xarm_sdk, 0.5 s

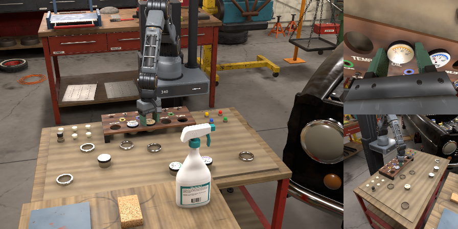R 458 -177 77, 0 0 -100, 41 -91 0, 55. Base. Camera 1905 -407 845, -87 20 -45, 23 97 0
arm.set_servo_cartesian([457.6, -176.6, 76.7, 179.9, 0.0, 24.4])
arm.set_gripper_position(500)
base.move(0.0, 0.0, 0.0)

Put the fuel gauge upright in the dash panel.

arm.set_servo_cartesian([457.5, -176.5, 76.8, 179.7, 0.1, 24.4])
arm.set_gripper_position(534)
base.move(0.2, 0.0, 0.0)
